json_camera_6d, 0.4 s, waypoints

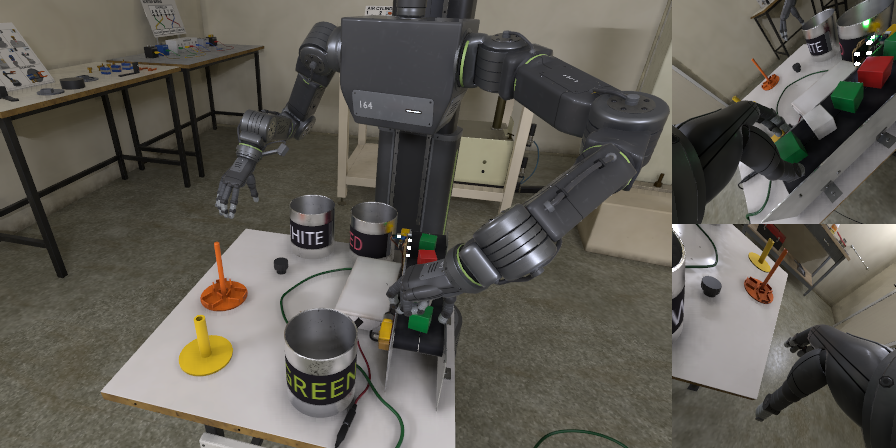R -229 -44 1015, -1 87 49, -48 42 -77, 81, tips 13 -10 103, 18 89 104, 3 90 105, -11 90 102, -24 88 86. L 132 132 627, 5 80 60, 91 22 -36, 50, tips 13 -8 105, 20 -70 106, 5 -71 105, -8 -34 56, -17 -33 50. Base. Camera 1196, 2 -87 -48
{"right": {"position": [-0.229, -0.044, 1.015], "rotation": [0.875, 0.246, -0.417, -0.484, 0.419, -0.768], "gripper": 0.081, "thumb": [0.013, -0.010, 0.103], "index": [0.018, 0.089, 0.104], "middle": [0.003, 0.090, 0.105], "ring": [-0.011, 0.090, 0.102], "little": [-0.024, 0.088, 0.086]}, "left": {"position": [0.132, 0.132, 0.627], "rotation": [0.421, -0.564, 0.710, 0.906, 0.220, -0.362], "gripper": 0.050, "thumb": [0.013, -0.008, 0.105], "index": [0.020, -0.070, 0.106], "middle": [0.005, -0.071, 0.105], "ring": [-0.008, -0.034, 0.056], "little": [-0.017, -0.033, 0.050]}, "base": [0.000, 0.000, 0.000]}

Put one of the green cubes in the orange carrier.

{"right": {"position": [-0.229, -0.044, 1.015], "rotation": [0.875, 0.245, -0.418, -0.484, 0.419, -0.768], "gripper": 0.081, "thumb": [0.013, -0.010, 0.103], "index": [0.018, 0.089, 0.104], "middle": [0.003, 0.090, 0.105], "ring": [-0.011, 0.090, 0.102], "little": [-0.024, 0.088, 0.086]}, "left": {"position": [0.132, 0.134, 0.628], "rotation": [0.420, -0.562, 0.712, 0.906, 0.219, -0.362], "gripper": 0.041, "thumb": [0.013, -0.013, 0.105], "index": [0.020, -0.066, 0.106], "middle": [0.005, -0.066, 0.105], "ring": [-0.008, -0.034, 0.056], "little": [-0.017, -0.033, 0.050]}, "base": [0.000, 0.000, 0.000]}
